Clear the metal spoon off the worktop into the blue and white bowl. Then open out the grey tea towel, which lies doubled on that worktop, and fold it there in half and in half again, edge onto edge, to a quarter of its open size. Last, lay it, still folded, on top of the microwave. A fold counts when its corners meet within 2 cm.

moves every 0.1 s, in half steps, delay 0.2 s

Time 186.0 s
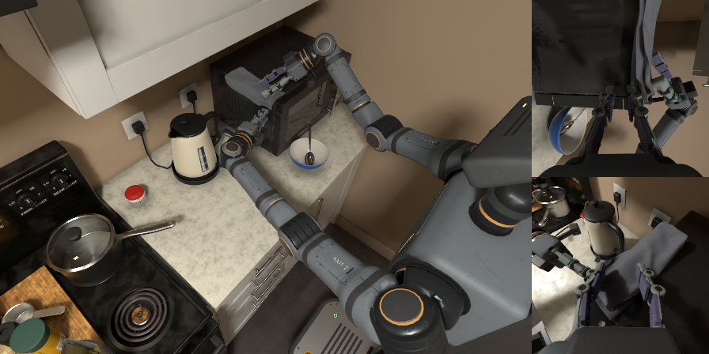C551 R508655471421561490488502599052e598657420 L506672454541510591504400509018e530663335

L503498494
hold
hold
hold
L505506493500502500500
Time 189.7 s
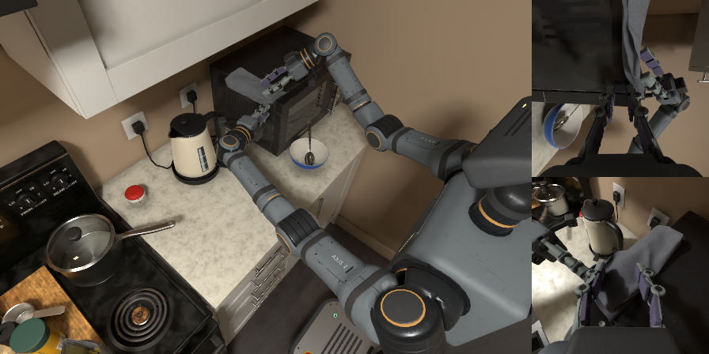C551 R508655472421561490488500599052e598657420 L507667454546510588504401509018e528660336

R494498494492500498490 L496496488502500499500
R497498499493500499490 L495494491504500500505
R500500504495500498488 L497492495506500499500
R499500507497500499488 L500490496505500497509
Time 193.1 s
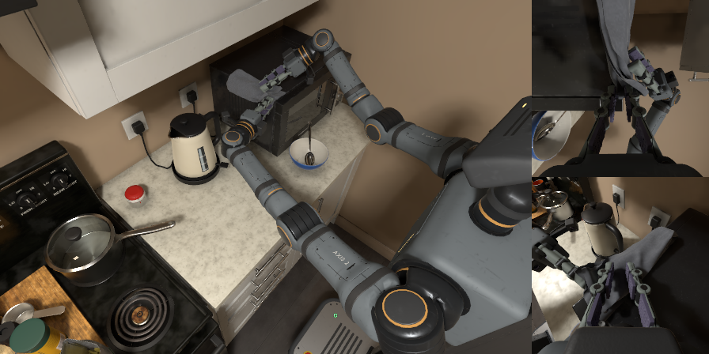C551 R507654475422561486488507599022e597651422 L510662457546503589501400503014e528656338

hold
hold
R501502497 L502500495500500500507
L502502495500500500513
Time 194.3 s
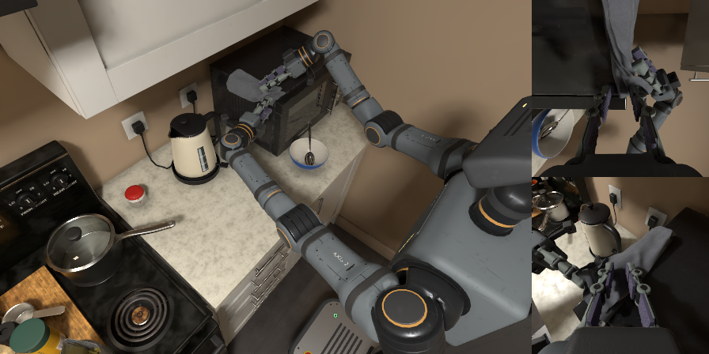C551 R507654474421561489491506599022e597653421 L509663457546503589501400503033e528657337

R497502495499506498500
R497502495500504500500
hold
hold
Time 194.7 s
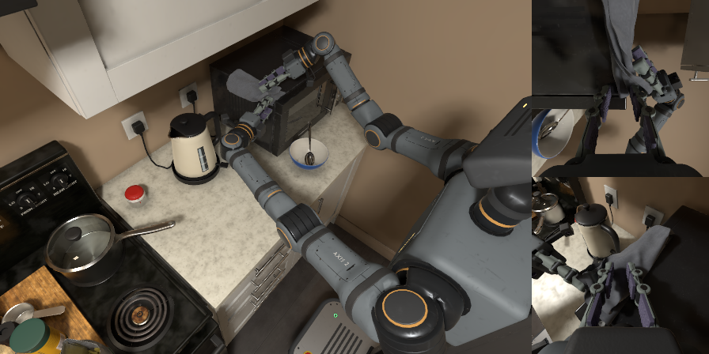C551 R507654474421561493496506600022e597655420 L510664457546503589501400503033e528657338

hold
L499494494500500500503
L497490495500498500507
L494486494
L494486494500498500511
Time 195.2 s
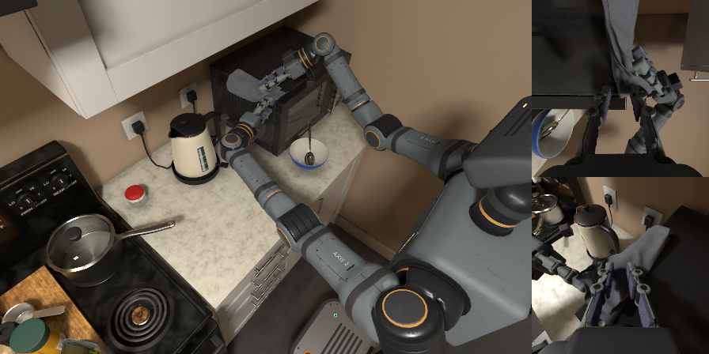C551 R507654474421561494497506600022e597656420 L509664457546503589501400503033e528657338

L495488491500498500500
L495490491
hold
hold
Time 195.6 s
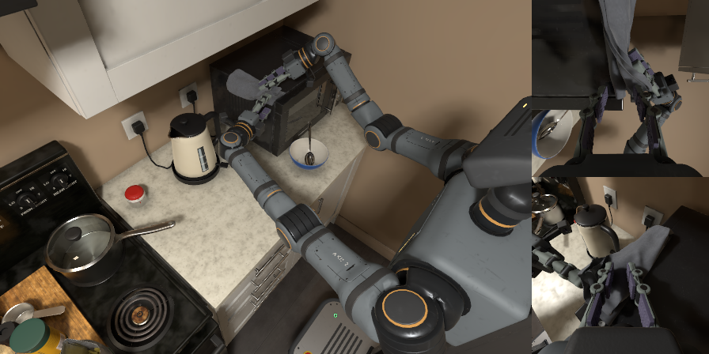C551 R507654474421561494497506600022e597656420 L508662456545504589501400503044e528657337

hold
hold
R502502499 L505500497
R504502503502500499500 L506502499500500500497
R507502505504500498500 L510502502
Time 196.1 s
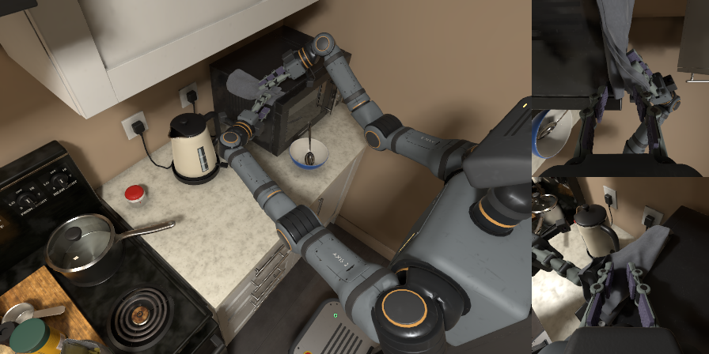C551 R507654474421561494497506600022e597656420 L508661456545504589501400503044e528658337

R508504507504500500500 L511500503501500502496
R510502506504500500500 L513500502
R510502506504500500500 L513500502
R510502506506500499500 L512500501
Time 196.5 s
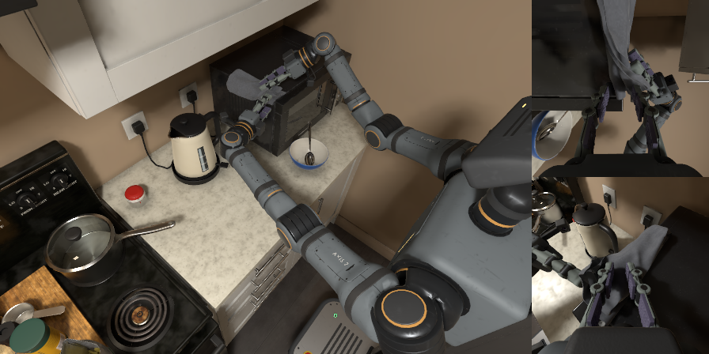C551 R507655475421561495497504600022e598656420 L509662457545504589502400503040e528657338

R510502506 L511500499
hold
hold
hold
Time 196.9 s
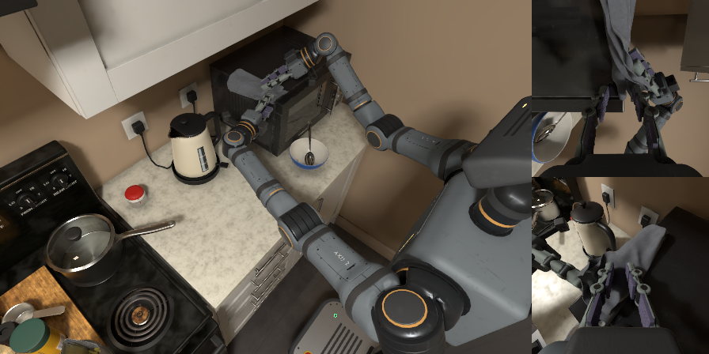C551 R509655476421561496497501600022e599656421 L510662458545504589502400503040e529657338

R502502499
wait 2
L503500496500502500495
L503502496498502501492
R503502501 L503502496496502502500
R505502502 L503500494495500503500
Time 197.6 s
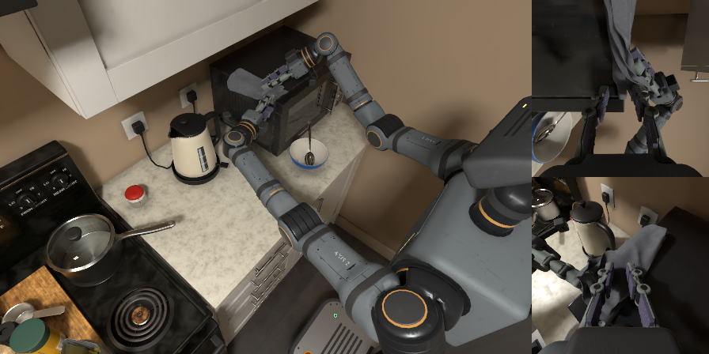C551 R509655477421561496497501600022e599656421 L511662458545504589502400503040e529657338

R506502503502502499500 L503500494495500503500
R507502505 L506500494495500503500
R507502505504500498500
R506502503
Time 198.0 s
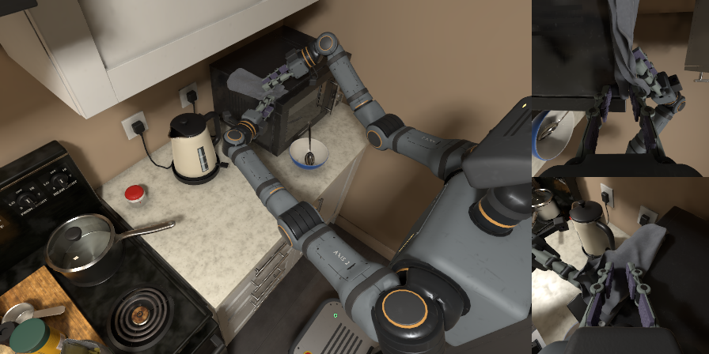C551 R510655477421561497497501600022e599656421 L511663458546507589503400506032e529656338

hold
hold
hold
L496498488
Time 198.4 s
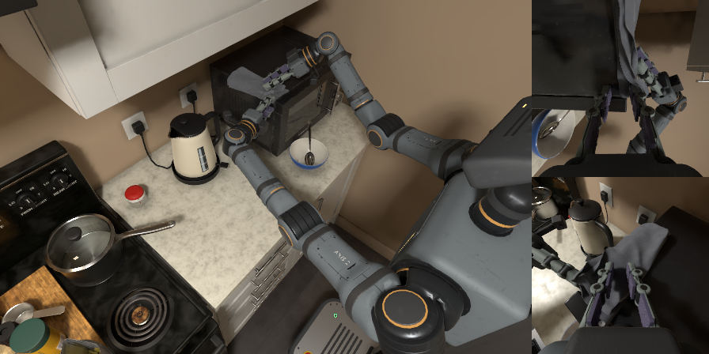C551 R510655478421561497497500600022e600656421 L511663458546508589504400507032e529656339

L490498481
L482500471
L478502467500500500504
L476504463
L474500464500502500515
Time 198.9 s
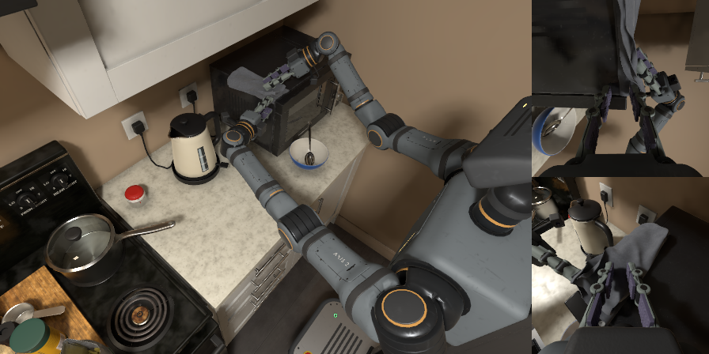C551 R510655478421561497497500600022e600656421 L509663456545508589504400507032e529658338

L481494469498502501500
L485484476496502502519
L495478487493502504500
L500474496491502505513
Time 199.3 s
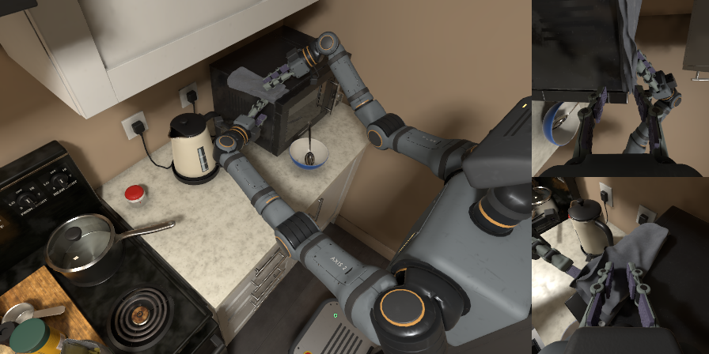C551 R510655478421561497497500600022e600656421 L505664451546509588504400508049e528661335

R502502499 L506472503489502506500
L510476506491500505500
L509482504493500504500
hold
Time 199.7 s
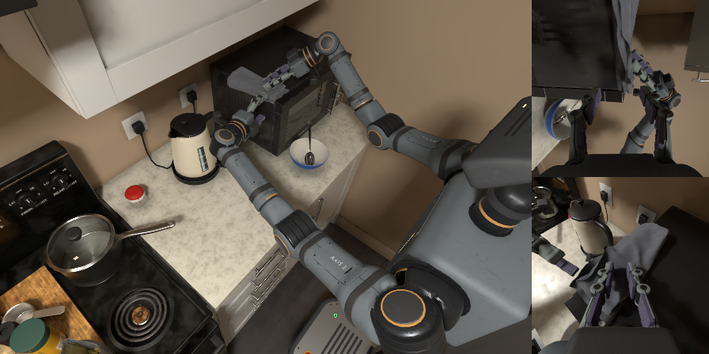C551 R510655478421561497497500600022e600656421 L505660451547515587507401513066e527660335

hold
hold
hold
hold
hold
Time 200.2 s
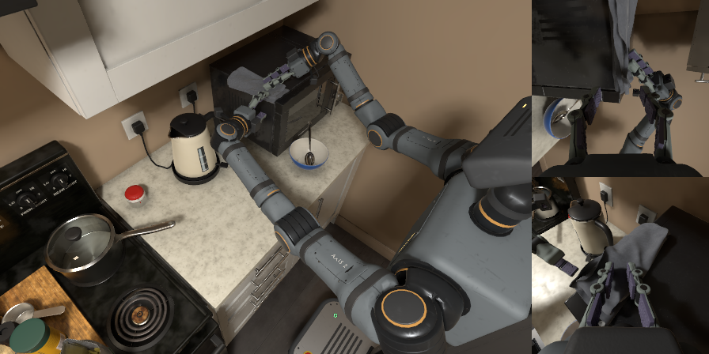C551 R510655478421561497497500600022e600656421 L505658451546517587508402515066e527658336

L501500497
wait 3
L513496511496502502496
L524496524495502503492
L532496535495502503500
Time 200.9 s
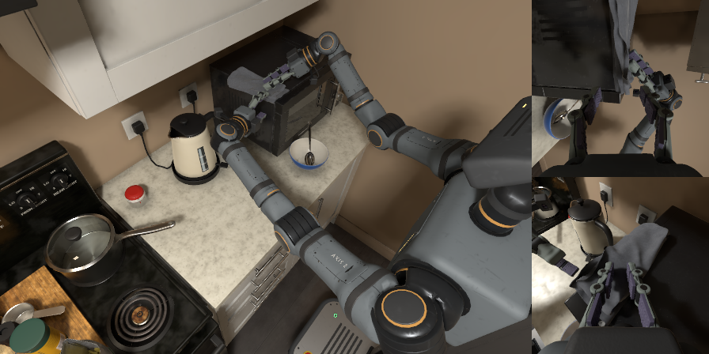C551 R510655478421561497497500600022e600656421 L505659452546517587508401515066e527658336

L534502534496500502489
L526506527
L519512515
L509514504
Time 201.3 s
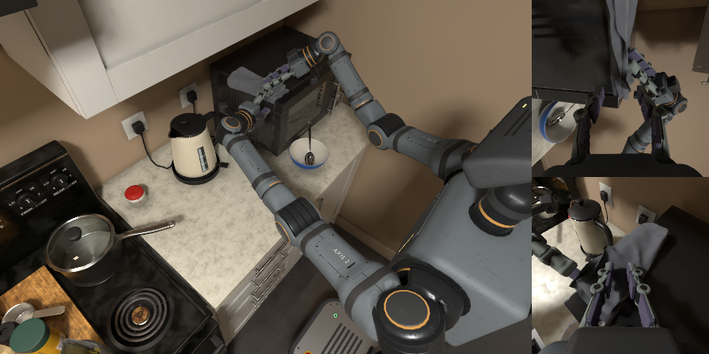C551 R510655478421561497497500600022e600656421 L509658456547520586510402517056e527652339

L505516497
L502514492
L501514486
L501512481500502500500
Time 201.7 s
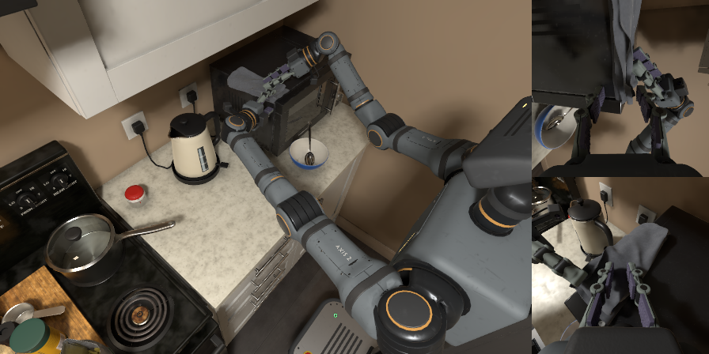C551 R510655478421561497497500600022e600656421 L511661460547520586510402518055e527648341

L501512481
L501512481
L502512483500502500500
L503512485
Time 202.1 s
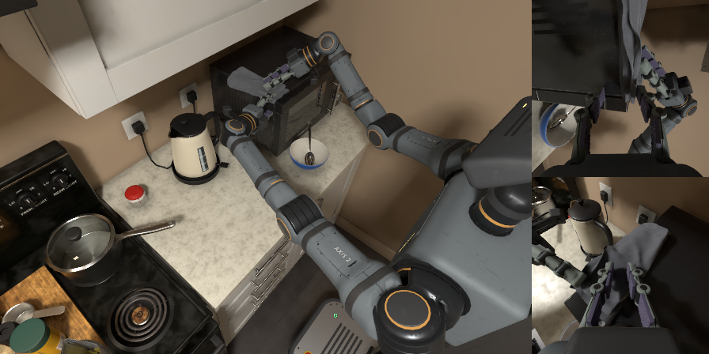C551 R510655478421561497497500600022e600656421 L511663458547520586510402518055e528651340

L503512489
hold
hold
hold
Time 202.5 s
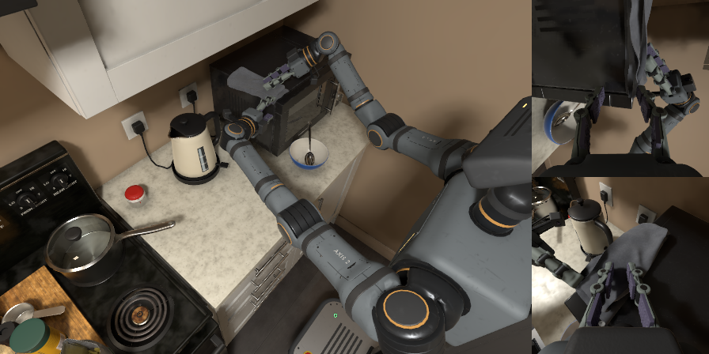C551 R510655478421561497497500600022e600656421 L511666457548520585510402518055e528654339

hold
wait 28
R503504501 L503504496
R504504503
R507502505
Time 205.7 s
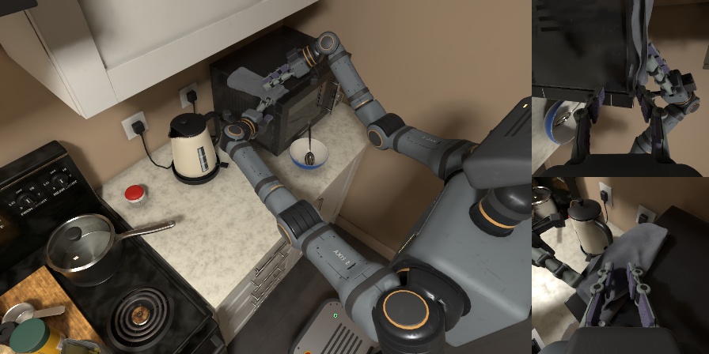C551 R510655478421561498497500600022e600656421 L511666456548520586510402517055e528654339

R508502507 L504504498
R509502509
R509504509
R509502509
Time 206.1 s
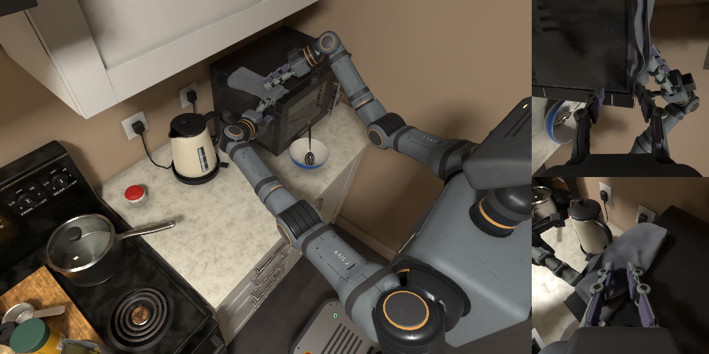C551 R511655479421561497496500600022e600656422 L511667456548520585510402517055e528654339

R509502509
hold
L505502497
hold
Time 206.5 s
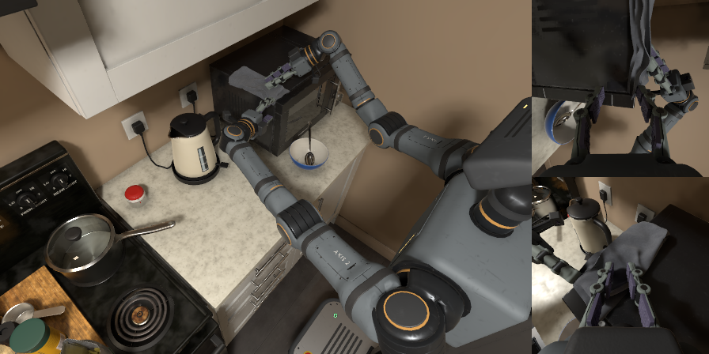C551 R512655480421561497496500600023e601655422 L511666456548520586510402517056e528654339

hold
hold
L503500496
L502498495
L501496493
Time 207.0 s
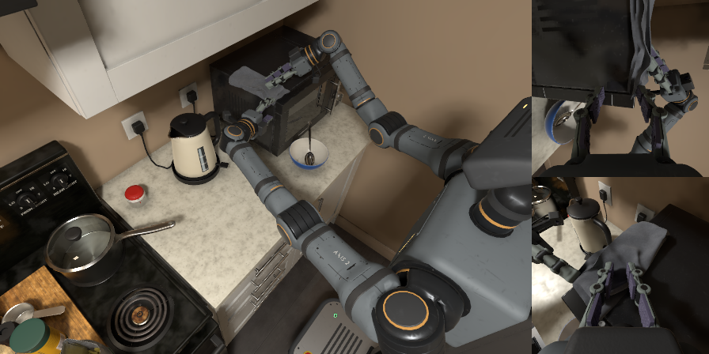C551 R512655480421561497496500600022e601655422 L511666456548520586510402517055e528654339

L501496493
R503502501
hold
hold
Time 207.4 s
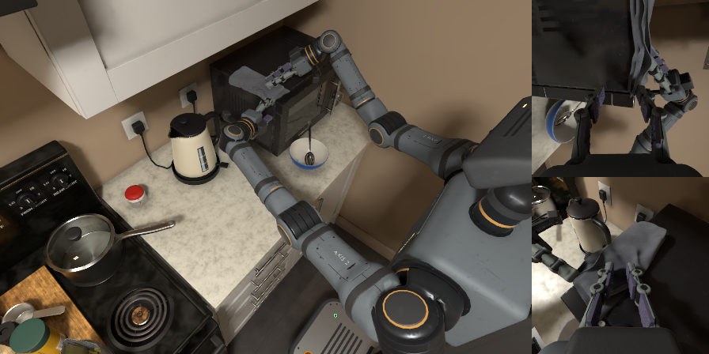C551 R512655480421561497496500600022e601655422 L511666456548520585510402518055e528655339

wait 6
L503498494
R502502499496502500500 L503496494
R500500500488502499500 L503494494502502499500
R502500499484500500508 L503492496505502497500
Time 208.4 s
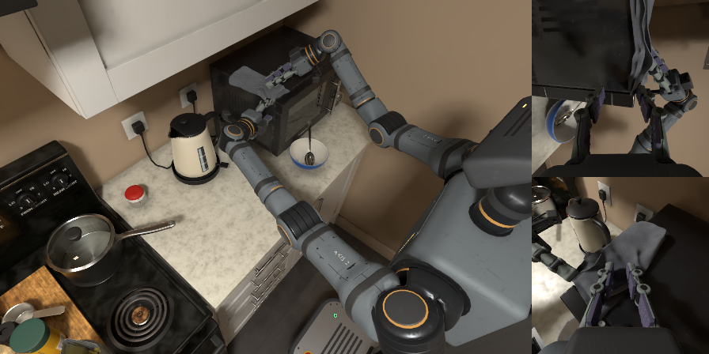C551 R512655481421561497496500600022e601655423 L511666456548520585510402518055e528655338

R502500495487500498500 L503490496509502495500
R502500490492500498515 L504490498509500495500
R501500488 L509490500507500496500
R500502487499500498511 L512492501505500497500
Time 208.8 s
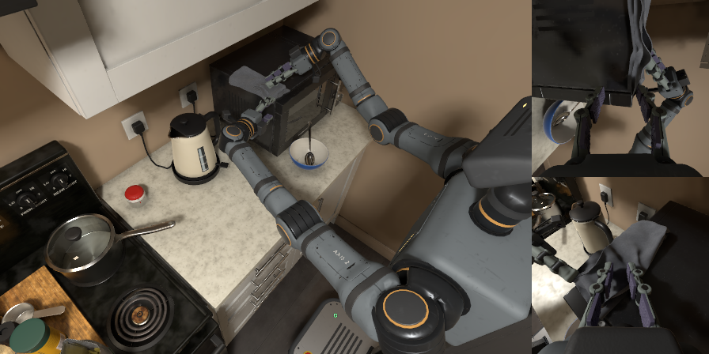C551 R513654481421561493497507600028e600653423 L511665456549517585509401515055e528655338

R501502486502500499500 L513496502
R500502484504500500509 L510496502
R500504484507500501500 L509498500
R500504487509500500500
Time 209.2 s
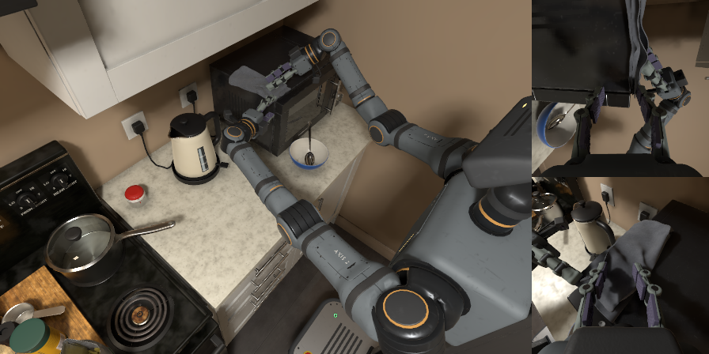C551 R512654479421561493497508600044e600654423 L512665457549514586507401512055e528654339

R501504488511500499500
R501504493509500500500
R502504499506502499500
R504502503
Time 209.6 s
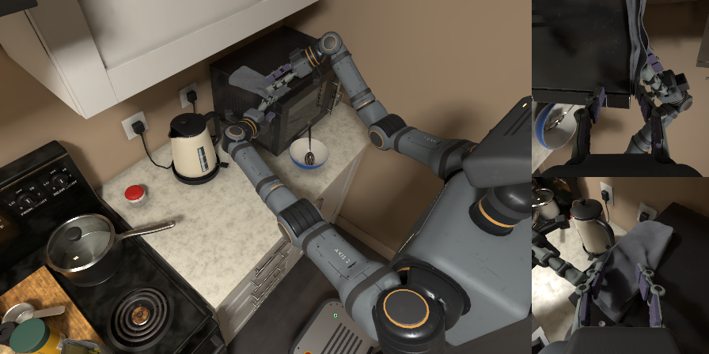C551 R513655477421561497497502600052e601657422 L513665458549514586507401512055e528654339

R507502505
R508502507500504500500
R509502509
R509502509500504500500
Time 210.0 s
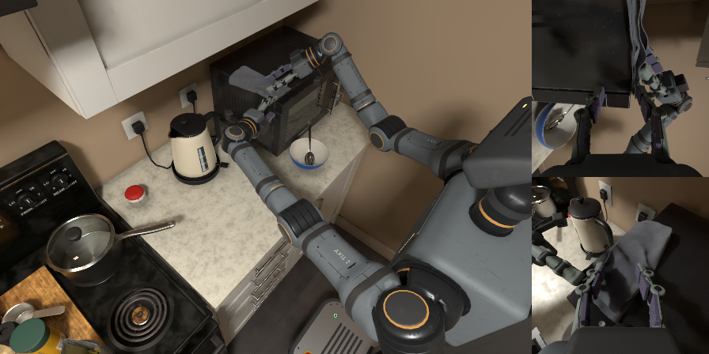C551 R513655478421561498498500600052e602658422 L513665457549514586507401512055e528654339

R508502507
R507502505499504498500
L502498495
hold
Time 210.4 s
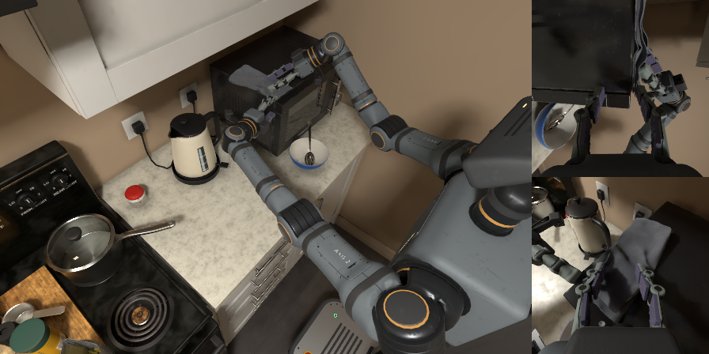C551 R514655480421561500499500600052e603658422 L513665458549514586507401512055e528654339

hold
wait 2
R505502504502504499500 L499494489
R508502511502508499500 L493488483500500500491
R511502517500510500500 L482482466498500501500
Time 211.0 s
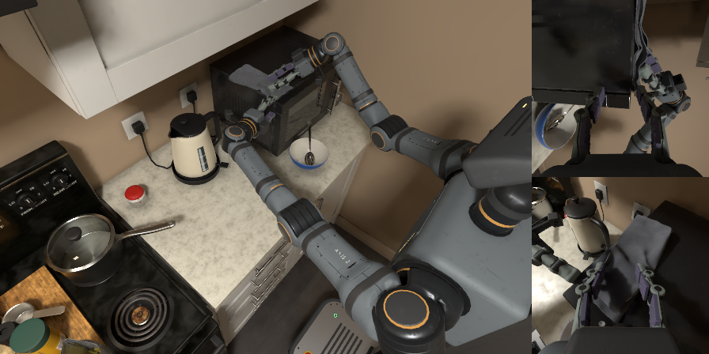C551 R514655480421561501501500600052e603658422 L513665458549514586507401512055e528654339

R513502520499512498500 L472476451496498502483
R513502520499512498500 L461476435495496503500
R512502518501514497500 L456474426493496504482
R512502518500514500500 L456472426491496505500
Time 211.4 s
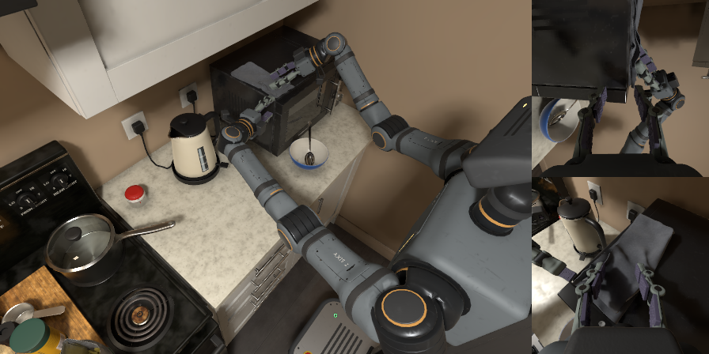C551 R516655483421561505506500600051e604659422 L510662453549515586508401513042e529658337

R512502518500514500500 L459472431489496506493
R513502520500512500500 L471476445491496505500
R513502520502512499500 L478482459493498504500
L490488476
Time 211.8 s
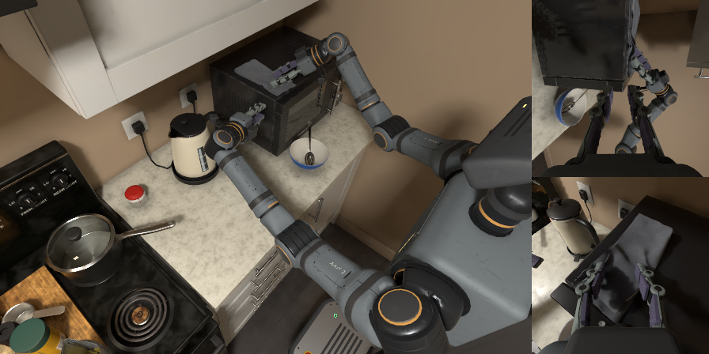C551 R518655486421561510513500599051e605659423 L502658441545521587510402519024e528666332

R506502506499506498500
hold
hold
hold
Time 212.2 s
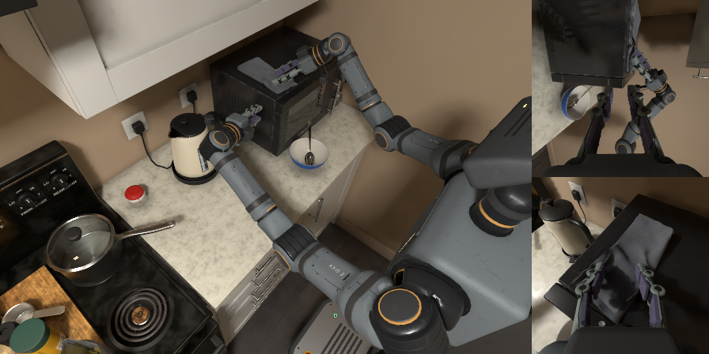C551 R519655488422561514517500598052e606659423 L500656437545524586511403521025e527667330

hold
hold
L500498500
hold
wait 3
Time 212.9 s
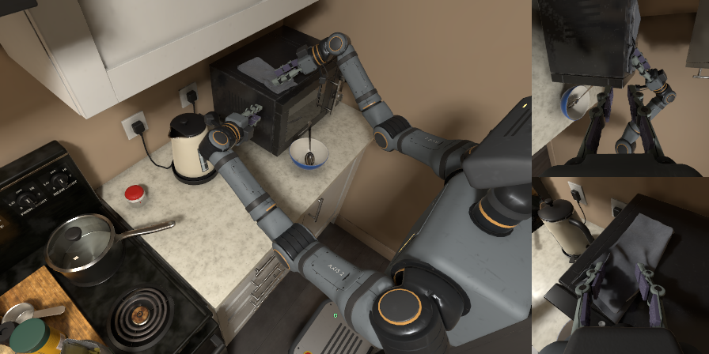C551 R519655488422561514518500598052e606659423 L500656437545524586511403521025e526667330

hold
R502494499
R502486499501498497490
R505478493501490497500
R509474486499480498490
R512478476497472499490
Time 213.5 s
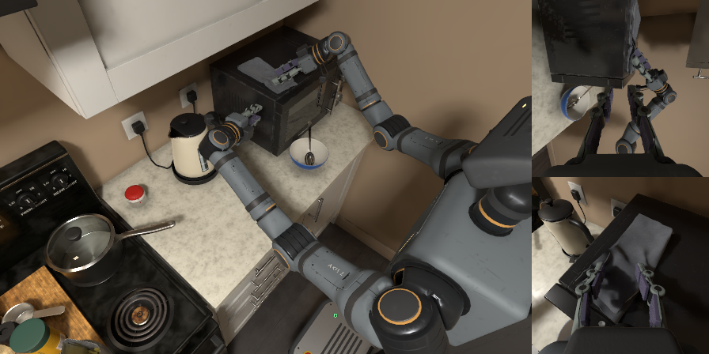C551 R519654489422562514517500599051e606659423 L500656438545524586511403521025e526667331

R512484471496468500481
R508498473491470500500
R505508479488476499500
R502514487488486499500
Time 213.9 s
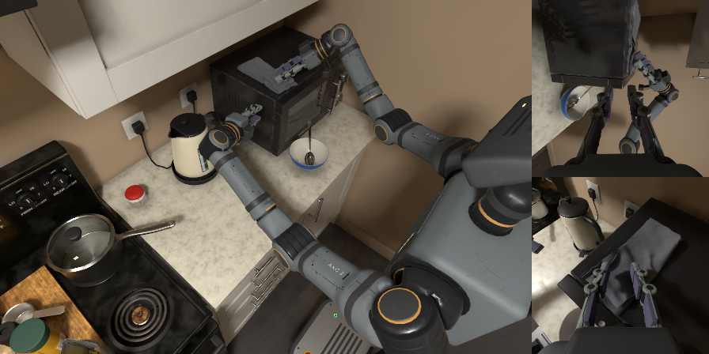C551 R521651486422562501502501600030e605654425 L500656438545524586511403521024e527667330

R502514490
R501510493496498500500
R502506495498500501506
R502502492
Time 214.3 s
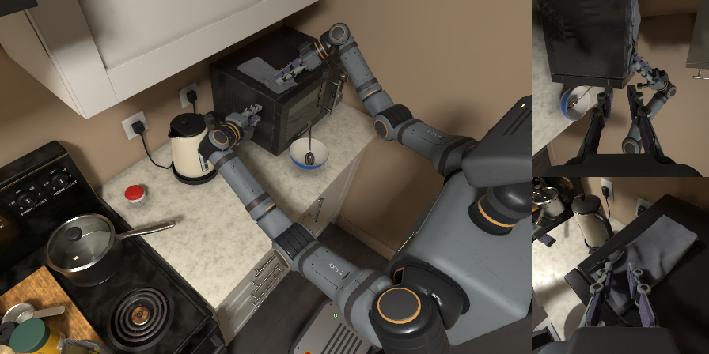C551 R521654484422562490493507600023e605651426 L500656438545524586511403521025e526667330

R502502490500500500512
R502502487502500499500
R501502488502500499506
R501502488503500501500
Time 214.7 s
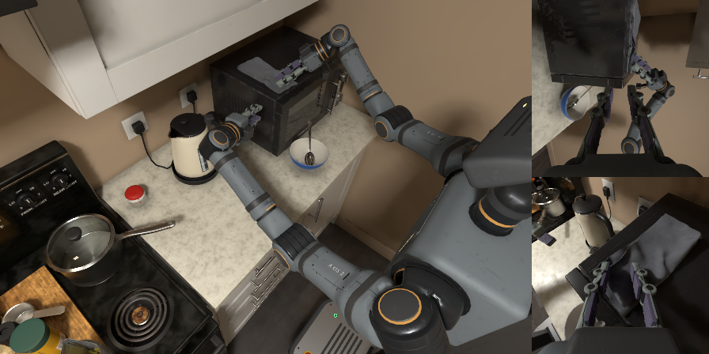C551 R521654483422562490493508599035e605652426 L500656438545524586511403521025e526667330

R501502488503500501507
R501502486504500500500
R501502486504500498507
R500502487504500498500
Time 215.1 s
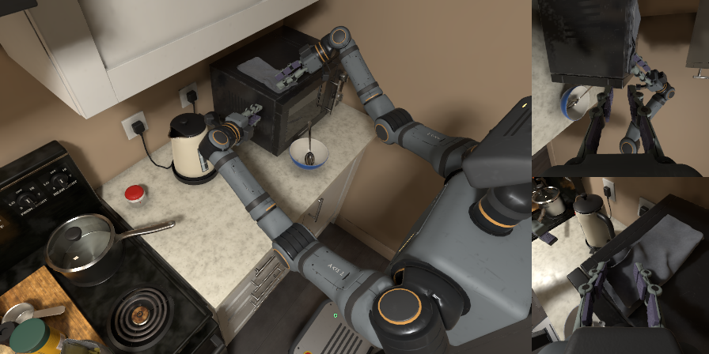C551 R521654482422561491493506600047e606654425 L500656438545524586511403521025e526667330

R500502487502500499506
R500502487503500501500
R501502488
R500502491504500500500
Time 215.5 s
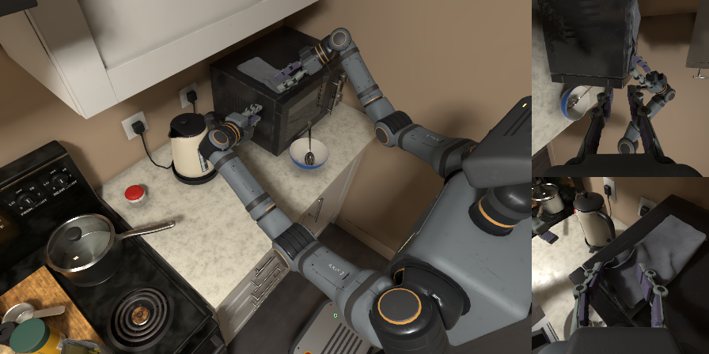C551 R521655481422562492493504600057e607656425 L500656438545524586511403521025e526667330

R501500493
R499494494
R502484495497500499500
R509470495498502501500
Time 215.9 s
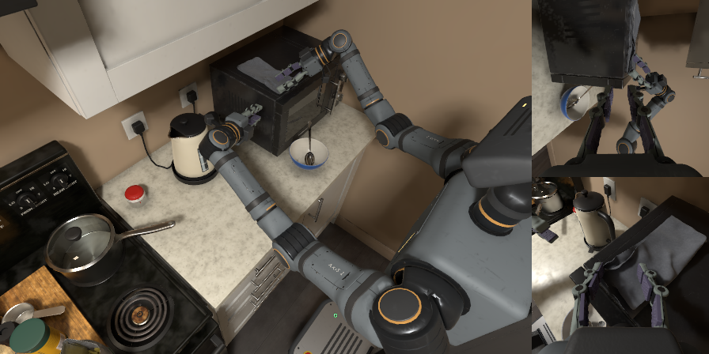C551 R521655480422562494493501600058e607658424 L500656438545524586511403521025e526667331

R520458494501504502500
R534452496505508504500
R545454494505510504500
R536468495
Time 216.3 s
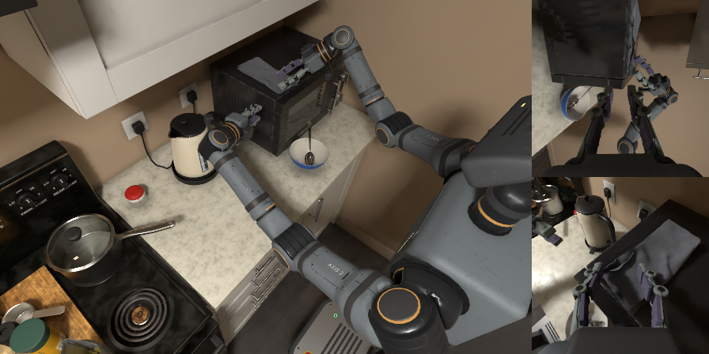C551 R522651479421562495495502600058e608657425 L500656438545524586511403521025e526667330

hold
hold
R498500496500500500500
hold
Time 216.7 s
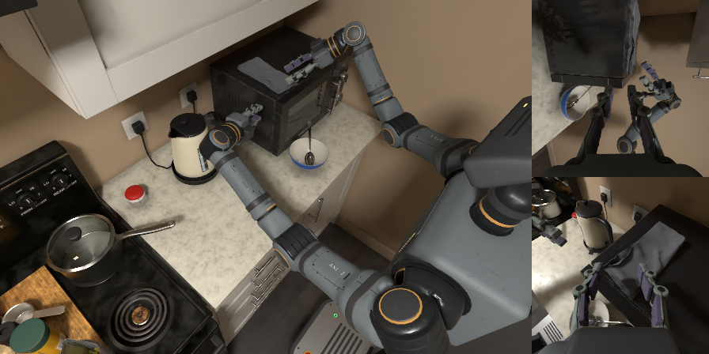C551 R528646479420560499499500600058e613658426 L500656438545524586511403521025e526667330

hold
R489504508499498498486
R474512519496496497472
R460522531494492497500
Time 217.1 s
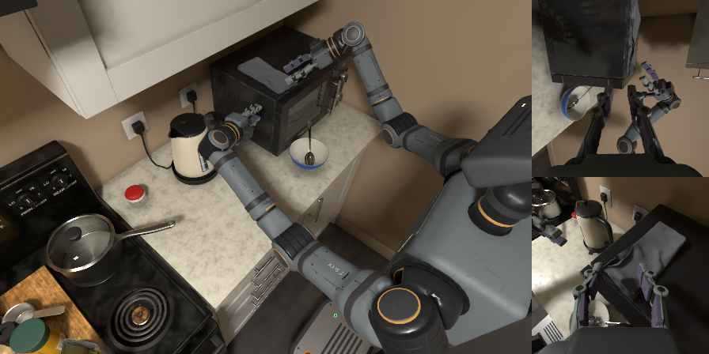C551 R527646479420560499499500600058e613658426 L500656438545524586511403521025e526667330

R457528530492492498469
R466528525492494498500
R475524513492496498500
R488518504
